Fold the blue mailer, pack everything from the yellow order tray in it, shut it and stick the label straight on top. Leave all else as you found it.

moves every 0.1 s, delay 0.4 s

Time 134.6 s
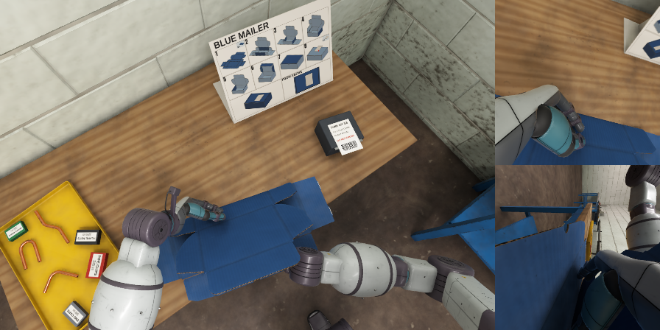C571 R490740273454551573413493450115t521490651i530620656m506630655e646735239 L478726287584554493543427447004t521454653i530430654m506431654e426688163

L505511491504497505500m499494504
L505512490503498505500m499493505
L505511492501499503500m499492506
Ri502495501 L503509495500499501500m499489507
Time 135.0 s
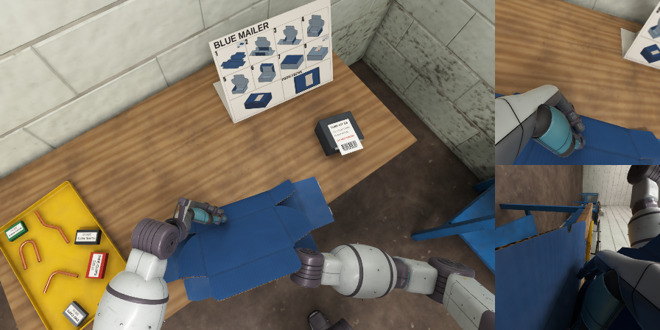C571 R490740273454549574414494450114t521490651i530620656m506630655e646735238 L479727286579561501551436443002t521454653i530430654m506433651e424687158

Lm499488507
Lm498487508
Lm498486508
Ri501495501 Lm498485508
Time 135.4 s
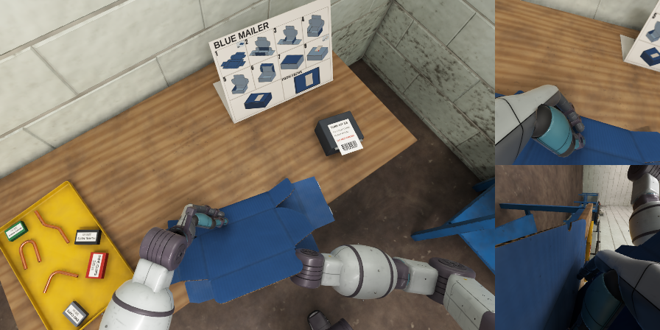C571 R490740272454549574414494450114t521490651i530619656m506630655e646735238 L479728284575566506556442441002t521454653i530430654m506435651e424688153

Lm498484508
Lm498483508
Lm498482509
Lm498481509
Ri502495501 Lm498480509
Lm498479509
Lm498478509
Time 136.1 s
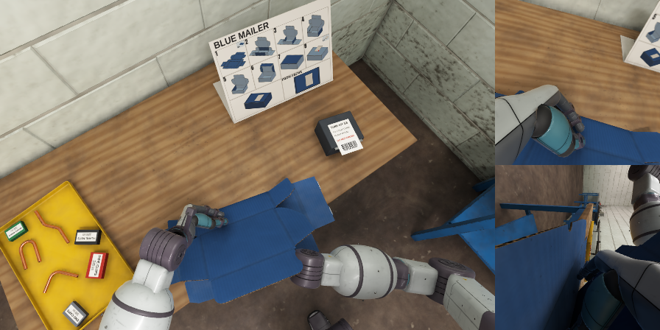C571 R490740272454549574413494450113t521490651i529619656m506630655e646735238 L479728284575566506556442441002t521454653i530430654m506434652e424688153

Lm498477509
Lm498476509
Lm498476510
Ri503495501 L503512497m497475510
Lm497474510
hold
Lm497473510
Lm497472510
hold
Lm497471510
hold
Lm497470510
L503513498499501499500m497469510
R500505503498500498500 L501510500497502496500
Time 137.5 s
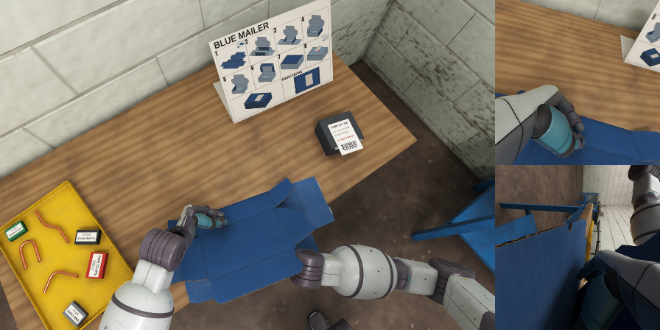C571 R490740272454549574413494450113t521490651i530619656m506630655e646735238 L479728284575566506556442441003t521454653i530430654m506432653e423687153

L499507504494502493500m497468510
R499505503498500498500 L498505507493503492500
R499506503497500498500 L497503507493503492500
R499505503497500498500 L495502507493503492500m498479504
R500505503498500497500i502495501 L493502509492502491500m499485503
R500505503498500497500 L492501510492502490500m499491502
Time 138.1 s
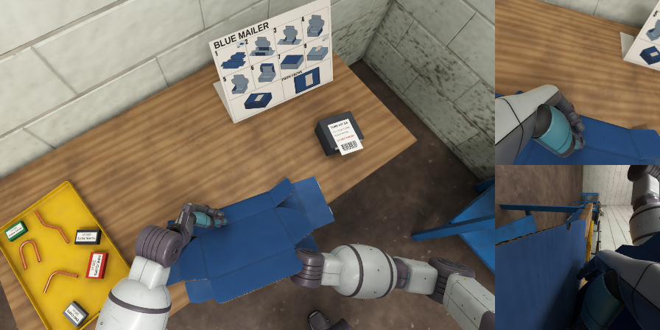C571 R490740273454550573413494450113t521491651i530619656m506630655e646735238 L479727285578562502552437443006t521454653i530430654m505427656e424687155

R500505503498500498500 L491500510492502490500m499498501
R500506503498500498500 L491498510491502491500m500502500
R499506503498500498500 L492498511491501491500m500507499
R500506503498500498500 L491499511492499492500m501511497
